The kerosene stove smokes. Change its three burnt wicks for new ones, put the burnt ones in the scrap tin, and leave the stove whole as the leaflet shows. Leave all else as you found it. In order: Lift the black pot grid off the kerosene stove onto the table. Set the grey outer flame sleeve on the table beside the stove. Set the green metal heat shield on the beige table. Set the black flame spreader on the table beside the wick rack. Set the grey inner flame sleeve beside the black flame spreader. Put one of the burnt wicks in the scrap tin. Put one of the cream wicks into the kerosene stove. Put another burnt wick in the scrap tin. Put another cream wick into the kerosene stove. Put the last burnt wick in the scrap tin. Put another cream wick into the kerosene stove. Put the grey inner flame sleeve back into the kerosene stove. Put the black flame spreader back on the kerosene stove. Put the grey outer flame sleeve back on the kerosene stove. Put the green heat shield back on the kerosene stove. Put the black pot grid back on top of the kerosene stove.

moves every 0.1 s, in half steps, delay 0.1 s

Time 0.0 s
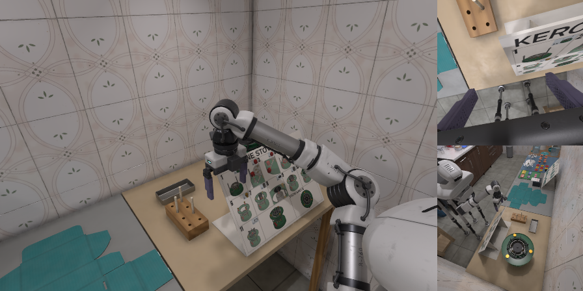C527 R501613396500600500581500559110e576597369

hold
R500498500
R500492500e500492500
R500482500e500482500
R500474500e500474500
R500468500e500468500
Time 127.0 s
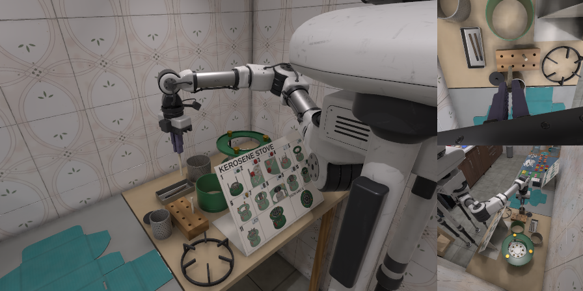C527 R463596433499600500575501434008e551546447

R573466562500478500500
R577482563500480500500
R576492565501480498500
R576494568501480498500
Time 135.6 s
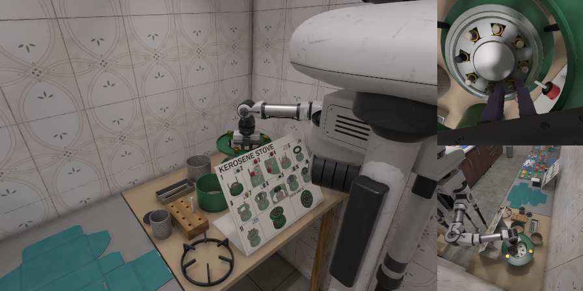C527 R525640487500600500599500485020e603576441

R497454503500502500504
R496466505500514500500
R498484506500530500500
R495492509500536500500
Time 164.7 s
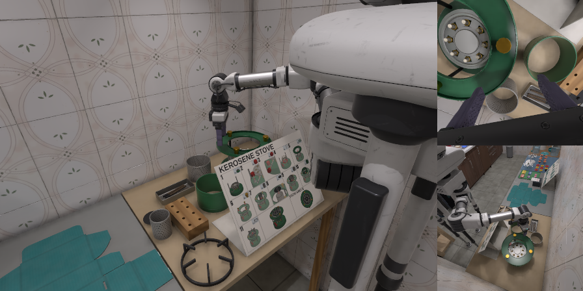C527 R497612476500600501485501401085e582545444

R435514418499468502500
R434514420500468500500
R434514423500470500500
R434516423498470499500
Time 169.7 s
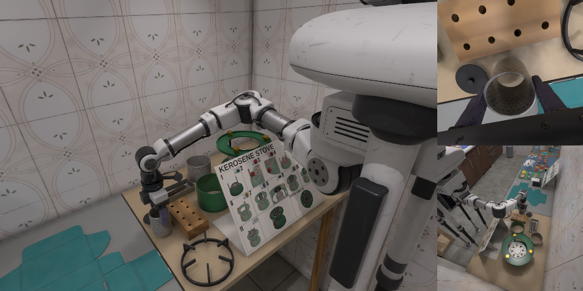C527 R442649411500600500559500420068e522565443

R511426512
R520420519
R525414526
R527410530
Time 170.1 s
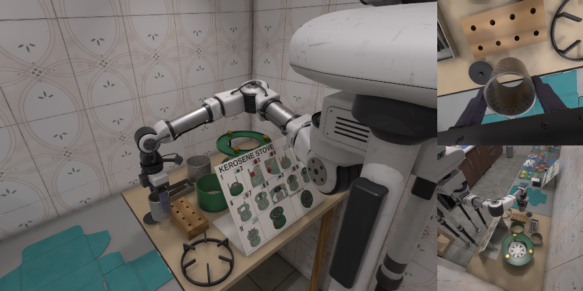C527 R444633413500600500559501420068e528556444

R529410534
R534418541
R542426547
R550438556
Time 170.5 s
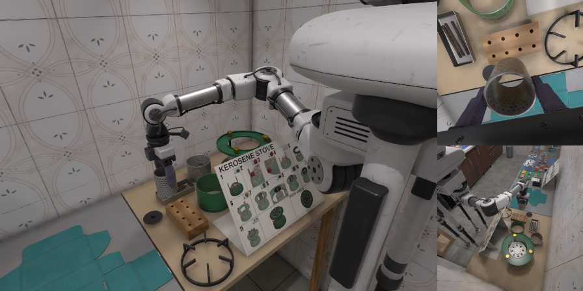C527 R451614420500600500559501420068e538547445

R558450565
R564466570
R568478574
R570488576
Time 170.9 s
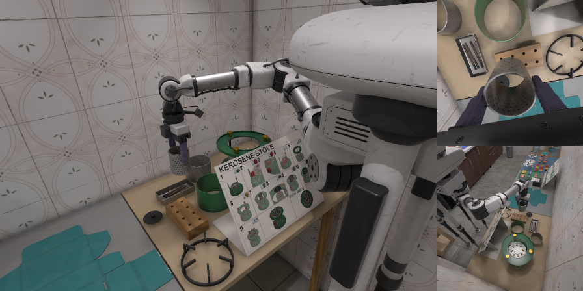C527 R463603434500600500559501420068e553542446

R571492574
R571492574
R570492573
R570492576
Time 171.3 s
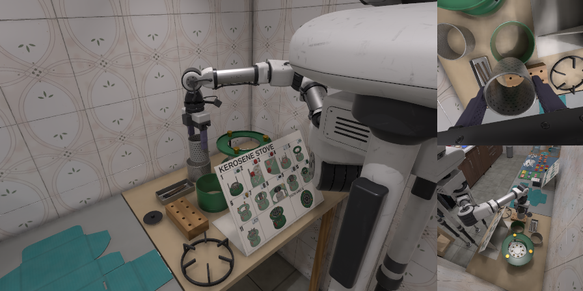C527 R479600450500600500559500420068e569543446

R570490578
R573488578
R573488578
R570490578
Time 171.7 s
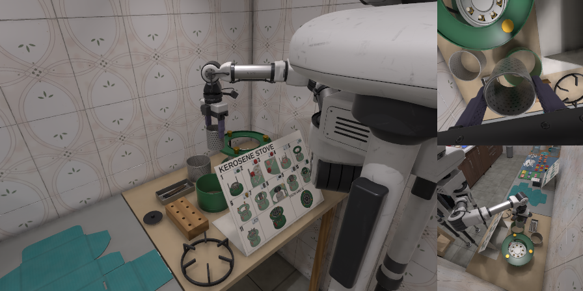C527 R494598467500600500559500420068e582545444

R567492576
R568494574
R571494574
R568500574
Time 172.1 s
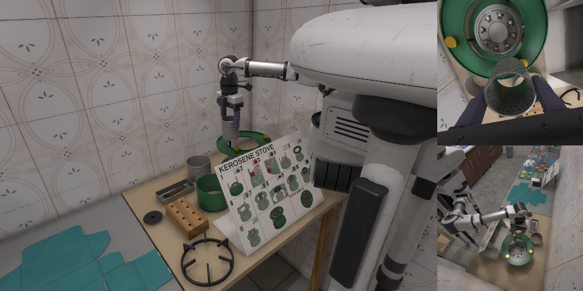C527 R510596483500600500559500420068e590546442

R561512568
R540534543
R518554520
R505562507
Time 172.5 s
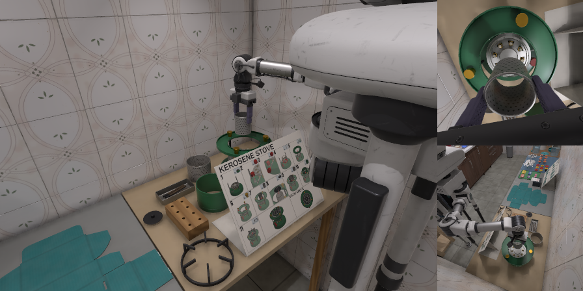C527 R522600497500600500559500420068e594550442

R499564502
R499564502
R499562502
R500552500
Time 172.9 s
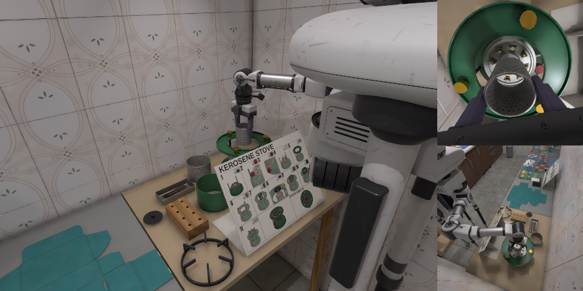C527 R523614498500600500559500420068e595556443

R500538500
R502520501
R500506500
hold
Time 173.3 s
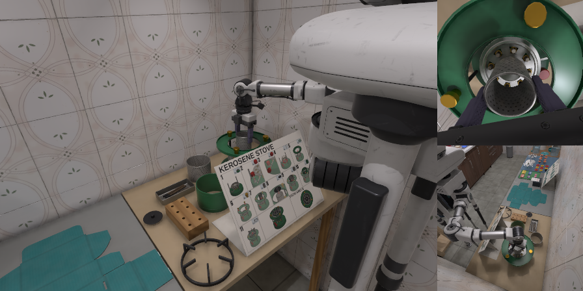C527 R523622498500600500559500420068e595561444

hold
R500504500
R500510500
R498516499
R498520499
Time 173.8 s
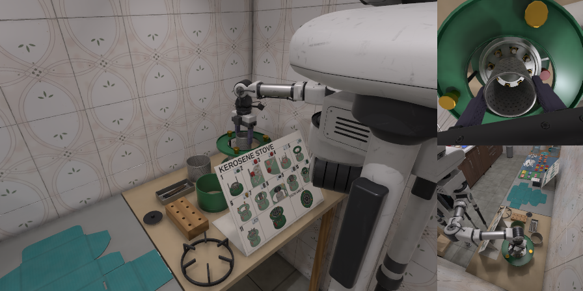C527 R523623498500600500559500420068e595561444

R500520500
R501518498
R501514498
R500512500
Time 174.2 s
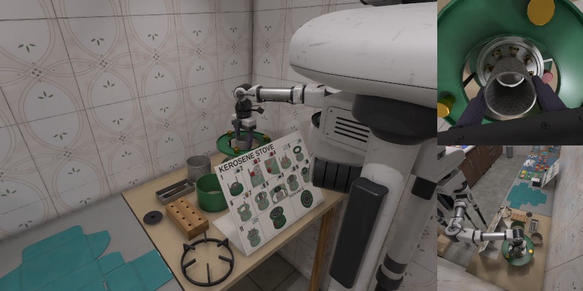C527 R523628498500600500559500420068e595563444

R500510500
R500508500
R502506501
R500504503
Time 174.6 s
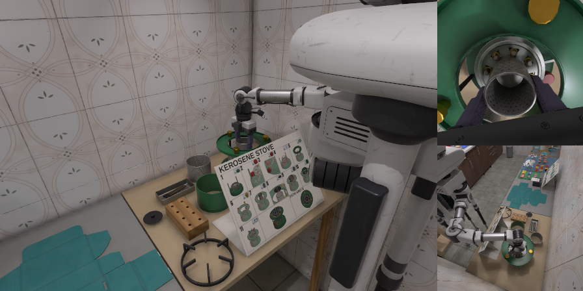C527 R523630498500600500559500420068e596564444

hold
R500504500
hold
hold
R500504500500500500515
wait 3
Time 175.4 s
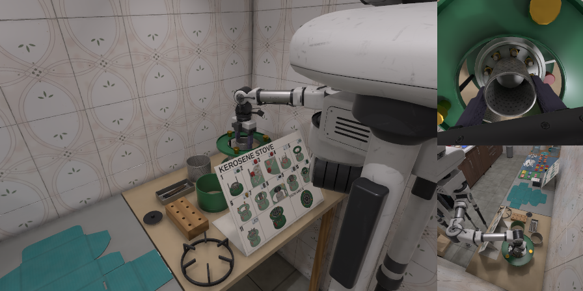C527 R523630498500600500559500420069e595565444

hold
hold
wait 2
R500484500
R498468499
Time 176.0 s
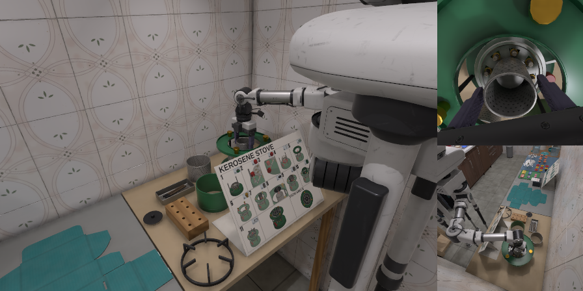C527 R523631498500600500559500420083e595565444

R497450497
R491442492
R474444478
R451454462500500500494
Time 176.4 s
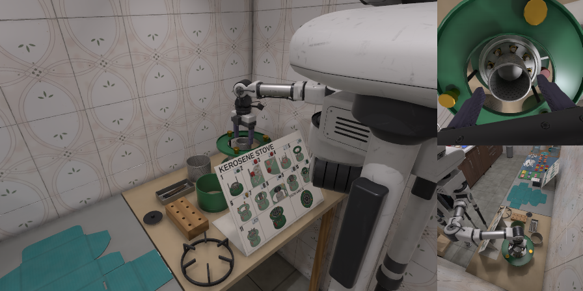C527 R522621497500600501559500419083e595560444

R437466451
R429476444
R425490441497500500504
R421502438497500500504
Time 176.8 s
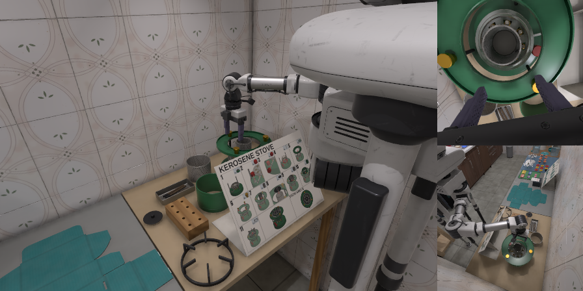C527 R509613487500600501559501419077e589555445

R417506440500500500504
R416506441500500500504
R417506440500500500504
R419508438500500500504
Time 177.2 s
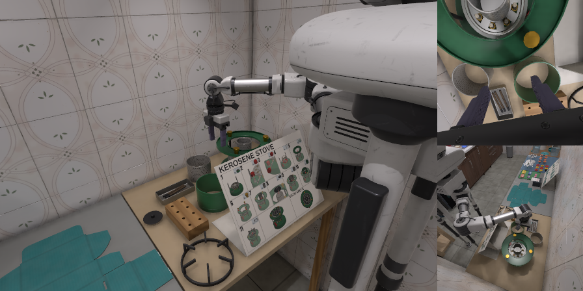C527 R492614474501600500559500419065e578554448

R417512437499500502504
R416516439499500502504
R419520438502500501504
R419522438502500501504
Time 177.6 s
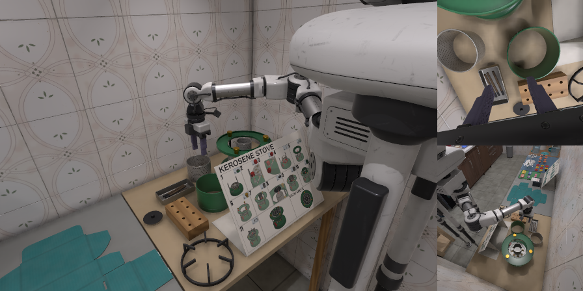C527 R473616461500600500559499419053e563555450

R419524438500500500504
R418524443500500500504
R418528443500500500504
R419532441499498502504
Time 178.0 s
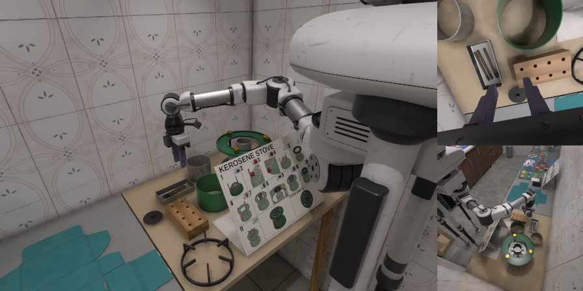C527 R456621448501600500559500419041e545557449

R420532440500498503504
R423532439502500501504
R429540447
R437552456
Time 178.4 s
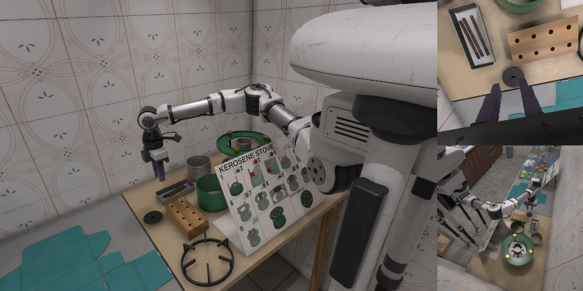C527 R438628435500600500559500420029e528561445

R459566471
R480570486
R494560498
R498544499
